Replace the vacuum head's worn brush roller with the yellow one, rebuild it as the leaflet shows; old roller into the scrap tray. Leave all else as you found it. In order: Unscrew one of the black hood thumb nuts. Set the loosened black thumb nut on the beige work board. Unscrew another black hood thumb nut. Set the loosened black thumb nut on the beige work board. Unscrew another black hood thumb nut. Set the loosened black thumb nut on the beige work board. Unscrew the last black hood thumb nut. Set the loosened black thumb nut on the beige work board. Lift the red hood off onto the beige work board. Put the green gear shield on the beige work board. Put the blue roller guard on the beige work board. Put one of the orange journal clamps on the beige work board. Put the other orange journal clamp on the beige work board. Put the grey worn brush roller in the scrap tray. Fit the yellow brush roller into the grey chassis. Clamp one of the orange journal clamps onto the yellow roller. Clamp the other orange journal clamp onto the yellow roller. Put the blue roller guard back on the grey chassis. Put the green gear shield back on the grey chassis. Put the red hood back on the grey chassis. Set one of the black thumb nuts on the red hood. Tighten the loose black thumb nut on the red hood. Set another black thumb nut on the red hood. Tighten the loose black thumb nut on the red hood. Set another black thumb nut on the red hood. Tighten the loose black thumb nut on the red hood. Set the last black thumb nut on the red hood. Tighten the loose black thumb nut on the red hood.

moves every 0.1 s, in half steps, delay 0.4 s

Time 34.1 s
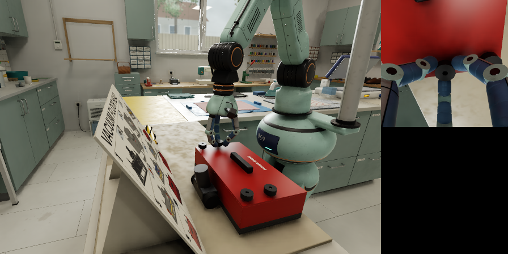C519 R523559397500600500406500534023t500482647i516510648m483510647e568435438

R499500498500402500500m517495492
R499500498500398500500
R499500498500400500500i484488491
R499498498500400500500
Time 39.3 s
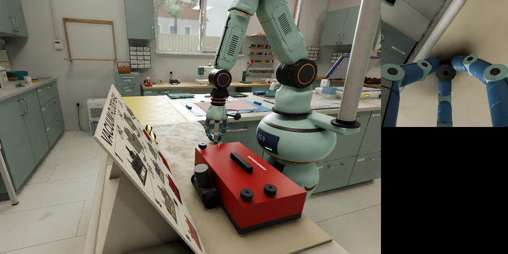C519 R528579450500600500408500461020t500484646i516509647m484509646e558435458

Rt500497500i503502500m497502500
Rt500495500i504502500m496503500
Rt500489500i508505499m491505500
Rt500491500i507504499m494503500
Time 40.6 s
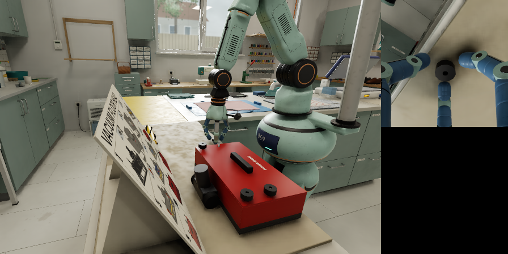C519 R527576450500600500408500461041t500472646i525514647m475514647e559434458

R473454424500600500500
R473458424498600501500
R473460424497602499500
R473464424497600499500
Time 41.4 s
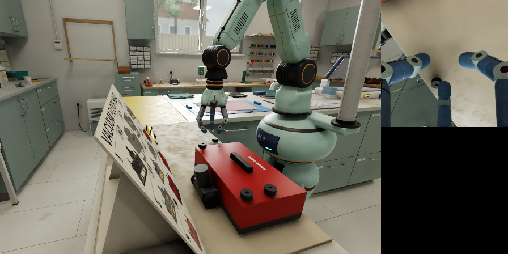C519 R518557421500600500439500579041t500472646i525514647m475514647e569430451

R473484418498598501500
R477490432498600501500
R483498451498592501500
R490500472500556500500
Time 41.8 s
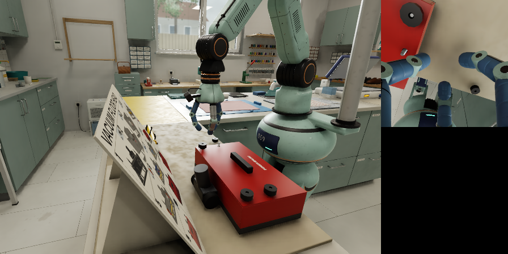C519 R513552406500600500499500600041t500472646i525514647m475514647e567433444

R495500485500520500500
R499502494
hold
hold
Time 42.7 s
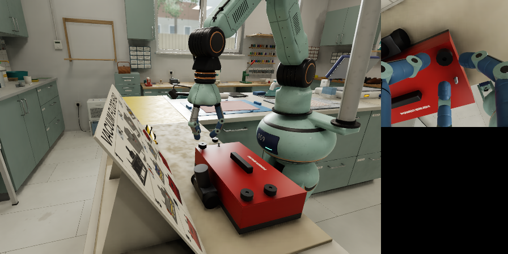C519 R509551393500600500558500581041t500472646i525514647m475514647e564437437

R502526499
R500518500
R500510500
hold
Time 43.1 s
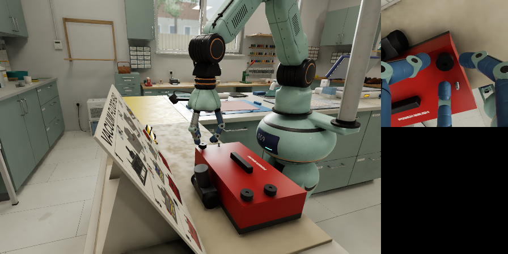C519 R509557393500600500558500581041t500472646i525514647m475514647e562440435

R500500500
hold
Rt500504501i495497500m505497500
hold
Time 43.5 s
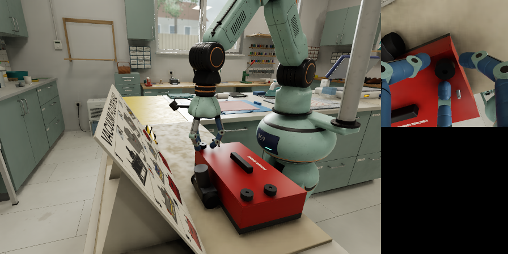C519 R509560393500600500558500581041t500472646i525514647m475514647e561441435

Rt500505500i495497500m505497500
Rt500506500i495497500m505497500
Rt500506500i495497500m505497500
Rt500506500i495497500m505497500
Rt500506499i499500499m506497499
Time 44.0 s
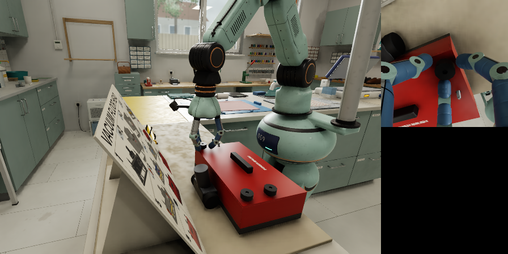C519 R509560393500600500558500581030t500477647i520511647m480511647e561441435

Rt500502499i497498499m503499499
Rt500507496i491495495m508495495
Rt500510495i485491493m513492493
R500500500500492500500i486492493
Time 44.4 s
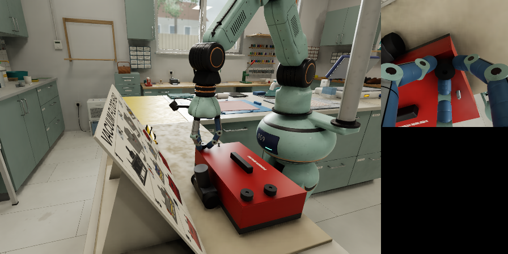C519 R509560393500600500558500581022t500481647i517510647m485509647e561441435

R500498500500454500500
R500498500500414500500
R500500500500392500500t500510495m513493493
R500500500500390500500t500512495i486491493m515493492
R500498500500390500500t500513494i484490491m517492490
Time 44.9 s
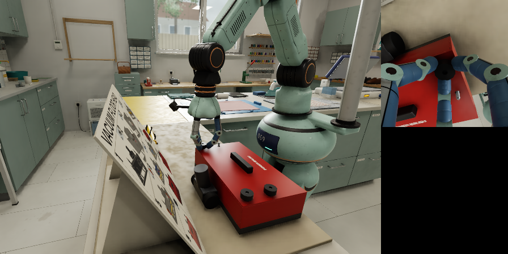C519 R509560393500600500546500589020t500482647i516509647m485508647e561441435

R500498500500388500500i484489491m518491490
R500498500500390500500t500513494
R500498500500390500500
R500498500500390500500
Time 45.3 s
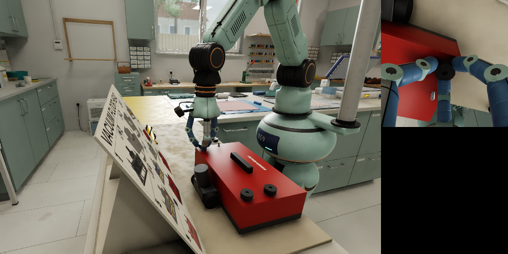C519 R509560393500600500467500594020t500482646i515509647m485508647e561441435

R500498500500390500500
R500498500500388500500
R499498498500390500500
R499498498500388500500
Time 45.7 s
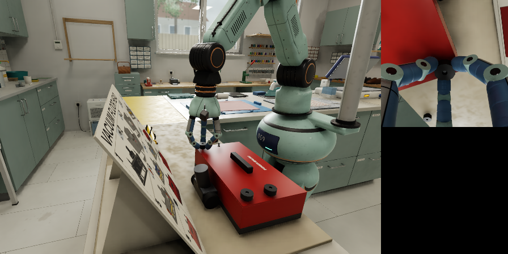C519 R509560393499600500409499541019t500482646i515509646m485508647e561441435

R502498499500388500500
R501498497500388500500
R501498497502390499500
R499498498502388499500
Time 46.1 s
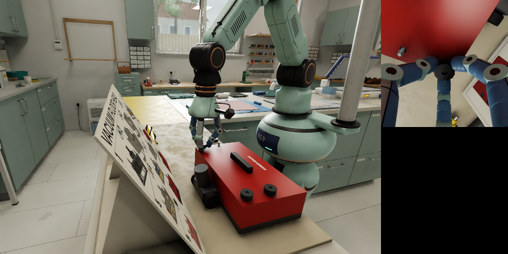C519 R509560393499600500413499450019t500482647i515508646m484508647e561441435

R500498500500388500500
R502498499500390500500
R501498497500390500500
R499498498500388500500
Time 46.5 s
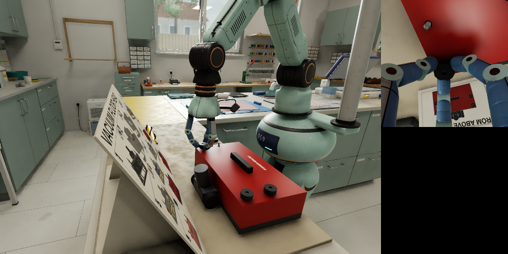C519 R509560393500600500478500402019t500482647i515508646m484508647e561441435

R500498500500390500500i484492492m518492490
R502498499500390500500
R502500499500388500500
R502500499500388500500
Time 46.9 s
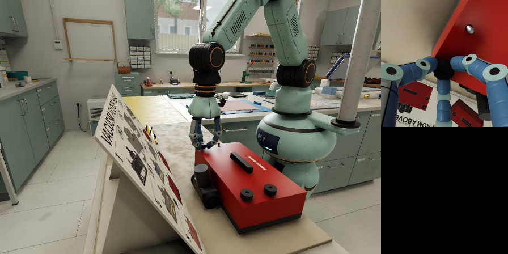C519 R509560393500600500557500418019t500482647i516508647m485508647e561441435

R502498499500390500500
R502498499500388500500
R502500499500396500500
R502500499500436500500
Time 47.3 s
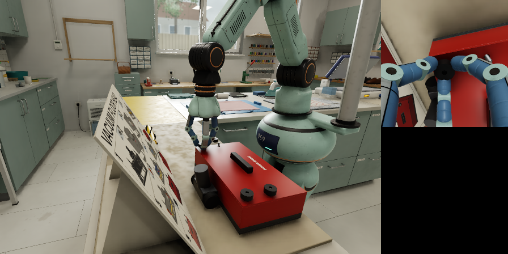C519 R509560393500600500599500486019t500482647i516508647m485508647e561441435

R502500499500478500500
hold
hold
Rt500510495i487494493m514493493
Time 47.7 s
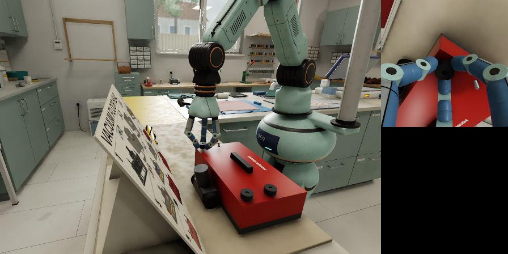C519 R509560393500600500590500544019t500482647i516508647m485508647e561441435

R500498500500502500500t500504499i495498498m505498498
R500498500500504500500t500499500i501500500m499501500
R500500500498512501500t500497500i503501500m497502500
R500500500498550501500t500495500i504502500m496502500
R500500500500588500500t500492499i506504499m493504499
R500500500500606500500t500495500m495503500
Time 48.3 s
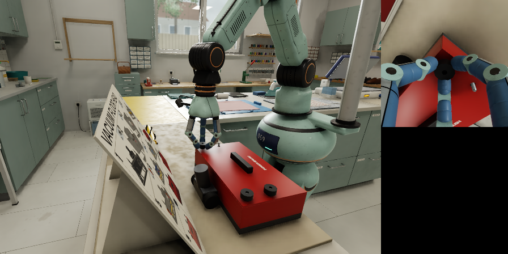C519 R509560393500600500590500544021t500482647i516509647m484509647e561441435

R500500500500608500500i502502500m497502500
R500500500499608498500
R500500500499610498500
R500500500500612500500
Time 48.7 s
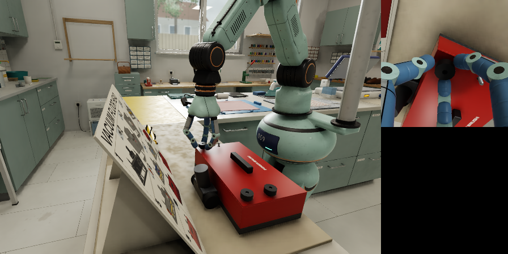C519 R509560393499600500600501490035t500474646i522512646m478512646e561441435

R502500499500610500500
R502502499500608500500
R500502500500608500500
R498500501499610498500
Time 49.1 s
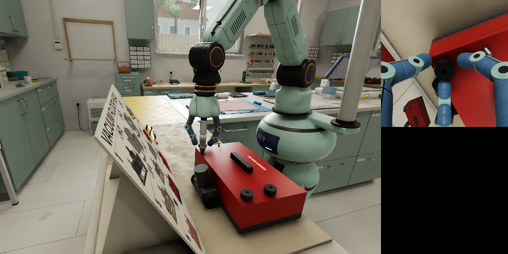C519 R509560393500600500560500420036t500474647i523513647m478513647e561441435

R498498501499610498500
R500500500500608500500
R500500500500608500500
R500500500500610500500
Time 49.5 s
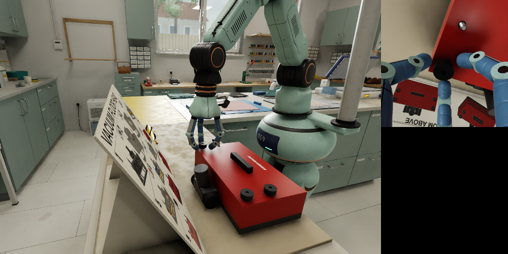C519 R509560393500600500483500401036t500474647i523513647m478513647e561441435

R500500500500608500500
R500500500500608500500
R500500500498608501500
R500500500498610501500
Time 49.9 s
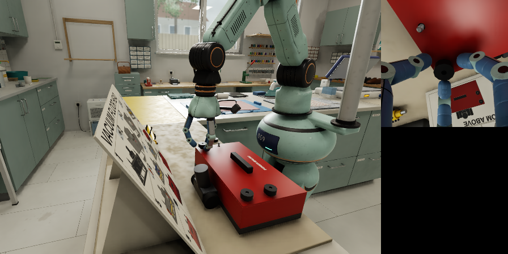C519 R509560393500600500423500436036t500474647i523513647m478513647e561441435

R500500500500608500500
R500500500500610500500
R500500500500610500500
R500500500500610500500
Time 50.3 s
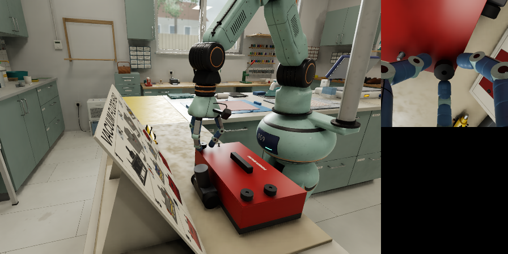C519 R509560393500600500403500522036t500474647i523513647m478513647e561441435

R500500500500610500500
R500500500500608500500
R500500500498610501500
R500500500498610501500
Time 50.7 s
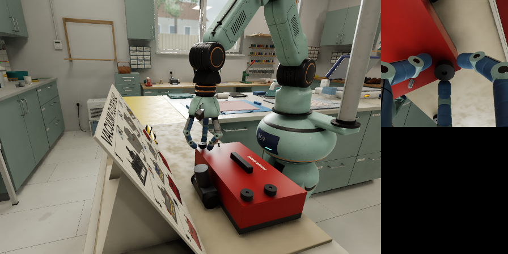C519 R509560393500600500442500581036t500474647i523513647m478513647e561441435

R500500500500602500500
R500500500500564500500
hold
hold
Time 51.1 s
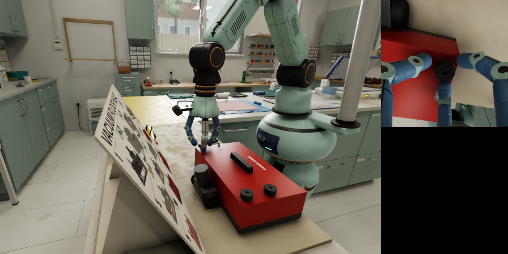C519 R509560393499600500520501598036t500474647i523513647m478513647e561441435

hold
Rt500506500i495498500m504497500
hold
Rt500506500i495497500m505497500
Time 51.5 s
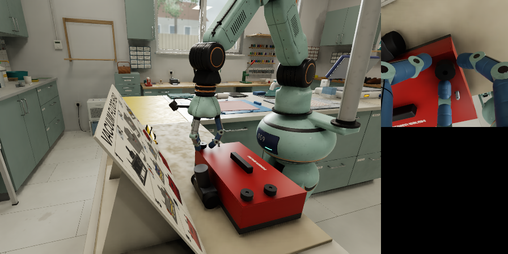C519 R509560393499600500555501584036t500474647i523513647m478513647e561441435

R500500500500498500500t500506500i495497500m505498500
R500500500500496500500t500505500i495497500m505498500
R500500500500488500500t500506500i499499500m501500500
R500500500500452500500t500505497i493496496m506496496
R500502500502414499500t500509495i487492493m513493493
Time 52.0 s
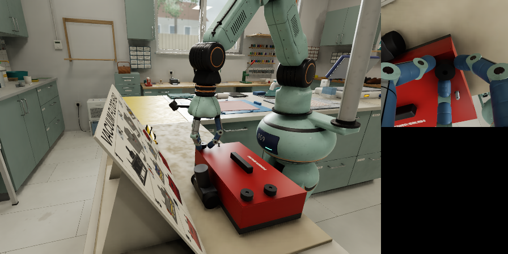C519 R509560393499600500554501584024t500481647i518510647m482510647e561441435

R502500499502394499500t500513493i482488490m518490490
R502500499500390500500i484489490m517491491
R500500500500390500500
R500498500500390500500
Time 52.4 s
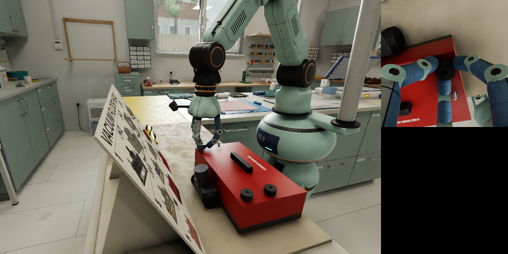C519 R509560393500600500523500597021t500483647i516510647m483509646e561441435

R500498500500390500500i485489491
R500498500500392500500
R500498500500390500500
R500498500500392500500
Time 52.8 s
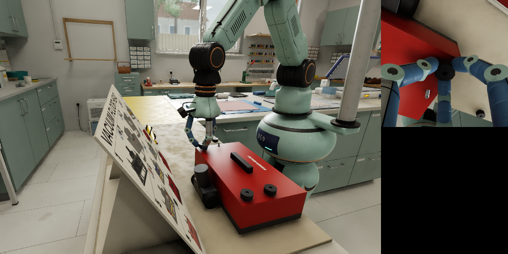C519 R509560393500600500453500588020t500483646i515510646m484509646e561441435

R500498500500390500500
R500498500500390500500
R498498501500390500500
R498498501500392500500
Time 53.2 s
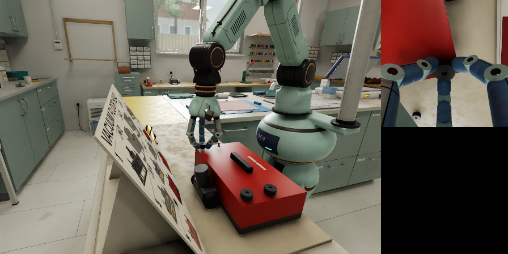C519 R509560393500600500404500526020t500483647i515510646m484509646e561441435

R500498500500392500500
R499496498500390500500
R499496498501390502500
R499498498501390502500
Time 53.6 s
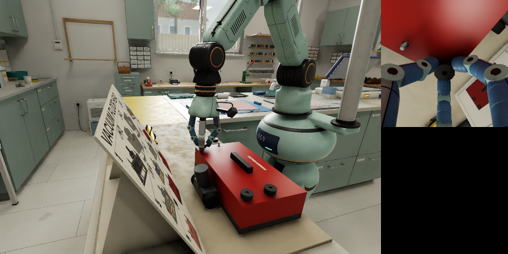C519 R509560393500600500420500440020t500483647i515509646m484508646e561441435

R499498498500390500500t500513493i485489491m516493491
R499498498500390500500
R500498500500390500500
R500498500500392500500
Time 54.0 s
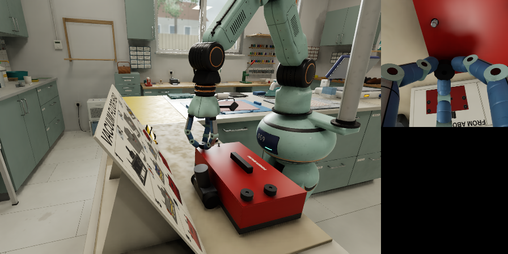C519 R509560393500600500480500402020t500483647i515509646m484508646e561441435

R500498500500392500500
R500498500500388500500
R501498497500390500500
R501498497500392500500m515492492
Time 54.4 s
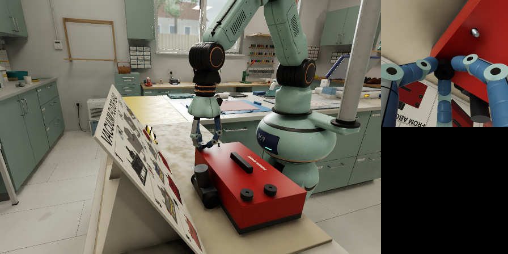C519 R509560393500600500565500424020t500483646i516509646m485509646e561441435

R500498500498392501500
R500498500498396501500
R499498498501436502500
hold
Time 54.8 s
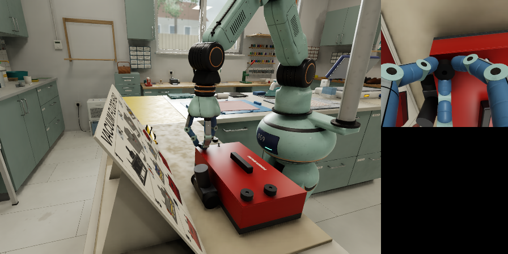C519 R509560393500600500600500496020t500483646i516509646m485509646e561441435

Rm514491492
hold
R500498500t500510496i488492494m510493495
Rt500503498i496497498m504498498
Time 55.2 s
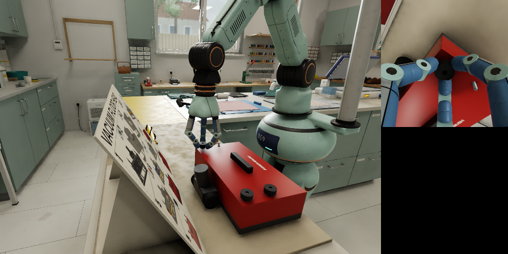C519 R509560393500600500590500545020t500483646i516509646m485509646e561441435

Rt500499500i501501500m499501500
R500498500500504500500t500497500i503502500m498502500
R500500500500512500500t500495500i504502500m496502500
R500500500499548498500t500493500i505503500m494503500
R500500500499588498500m495502500
R500500500500606500500i502501500
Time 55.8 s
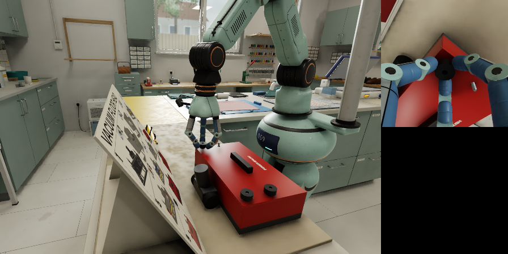C519 R509559393499600500590500543024t500481646i518510647m483511646e561441435

R500500500500608500500
R501500502500608500500
R501500502500610500500
R500500500500612500500
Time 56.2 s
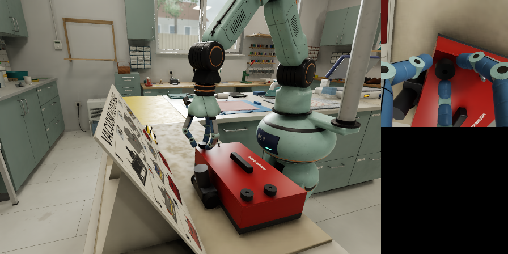C519 R509559393500600500598500480036t500474646i523513647m478513646e561441435

R500500500500608500500
R500500500500610500500
R500500500500608500500
R500500500500608500500
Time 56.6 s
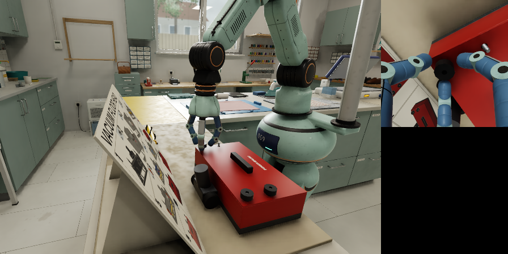C519 R509559393500600500552500414036t500474646i523513647m478513646e561440435

R500500500499610498500
R500500500499610498500
R500500500500608500500
R500500500500608500500
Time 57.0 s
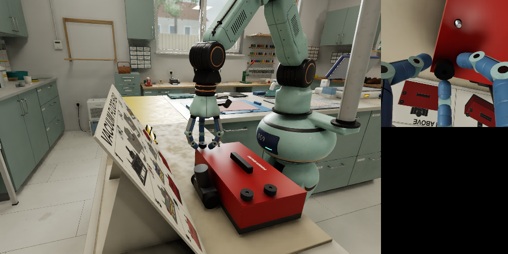C519 R509559393500600500473500404036t500474646i523513647m478513646e561440435

R500500500500610500500
R500500500500610500500
R500500500500610500500
R500500500500608500500
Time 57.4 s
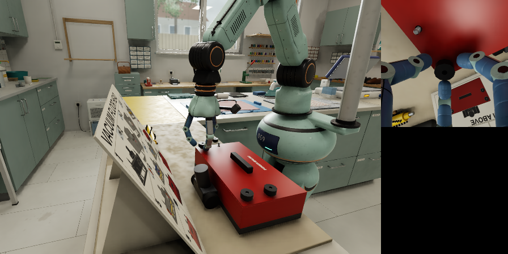C519 R509559393500600500411500454036t500474646i523513647m478513646e561441435

R500500500500608500500
R500500500498610501500
R499500498498610501500
R499500498500608500500
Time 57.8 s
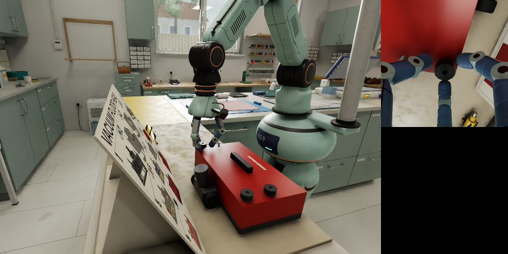C519 R509559393500600500403500523036t500474646i523513647m478513646e561441435

R500500500502610499500
R500500500500610500500
R500500500500610500500
R500500500500610500500
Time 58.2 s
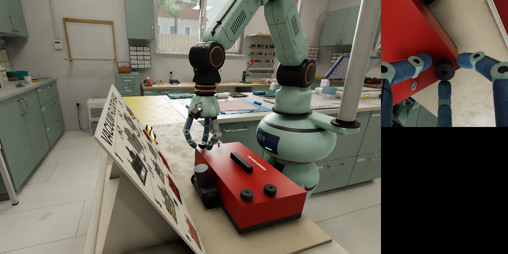C519 R509559393500600500459500591036t500474646i523513647m478513646e561441435

R500500500500602500500
R500500500500566500500
R500500500500524500500
hold
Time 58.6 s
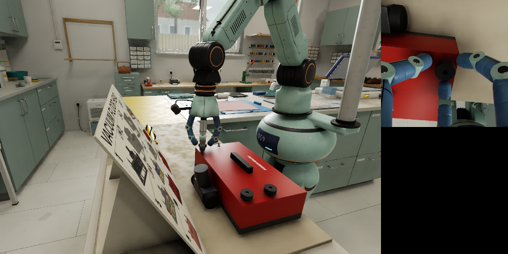C519 R509559393500600500529500596036t500474646i523513647m478513646e561441435

hold
Rt500505500i495498499m504498500
R501500502500498500500
Rt500505500i495498500m504498500
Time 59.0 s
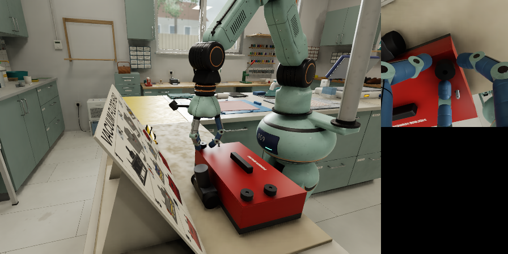C519 R509559393500600500556500583036t500474646i523513647m478513646e561441435

R500500500500498500500t500505500i496498500m504497500
R500498500500496500500t500505500i496498500
R500498500500488500500t500505500i496497500m504497500
R500500500500452500500t500501500i499499500m501500500
R500500500500414500500t500506497i493496496m507496496
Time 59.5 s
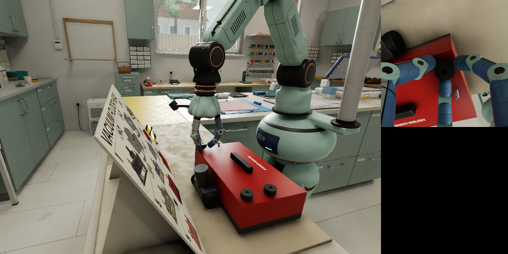C519 R509559393500600500554500584024t500481647i517510647m483510646e561441435

R500500500500396500500t500510495i488492493m513493493
R500500500500392500500t500514493i484489490m517492491
R501500502500390500500t500513494i485489491
R501500502500388500500t500512494
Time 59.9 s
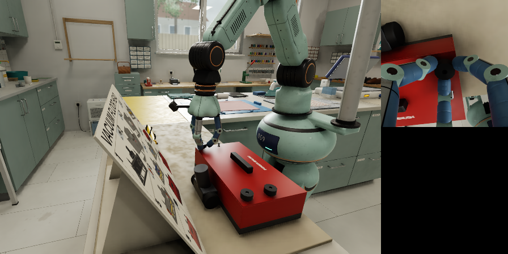C519 R509559393500600500522500597022t500482647i516510647m483509647e561441435

R500500500500388500500
R500500500500390500500m515493492
R499500498500390500500
R499500498500390500500
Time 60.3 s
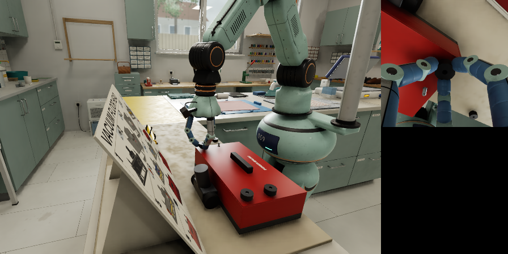C519 R509559393500600500445500583019t500483646i515510646m484508646e561441435

R499500498500388500500
R499500498500390500500
R499498498500390500500
R501498497500392500500
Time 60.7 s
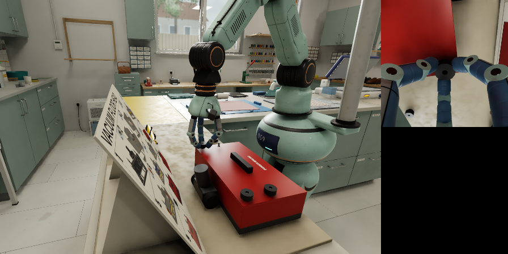C519 R509559393500600500401500517019t500483646i515510646m484509646e561441435

R501500497500390500500
R499500498500388500500
R500498500500388500500i487489491m517494491
R500500500500390500500
